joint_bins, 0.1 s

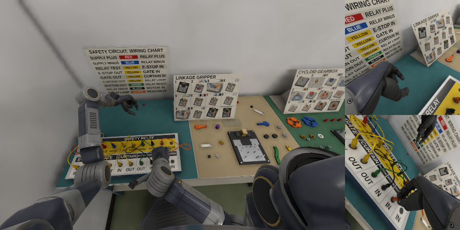R joints 17 -12 -71 111 -46 -82 37, 323 -2 86, 9 -19 -98, 99 14 6, 0, tips 15 39 125, 24 53 126, 6 56 126, -10 40 66, -21 39 60. L joints 7 41 -5 72 40 -87 -15, 584 103 183, -20 -38 -90, -89 46 0, 12, tips 15 -28 125, 15 -66 125, 7 -44 74, -10 -40 66, -21 -40 60. Torso joints 703. Base. Head -11 52. Camera 107 -14 708, 61 -12 -78, -19 -98 0

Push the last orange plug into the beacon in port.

128 128 128 128 128 128 128 0 128 129 127 128 128 128 127 127 128 128 127 127 128 128 128 128 128 128 128 128 128 128 31 128 128 128 128 128 128 128 128 128 128 128 128 128 128 128 128 128 128 128 128 128
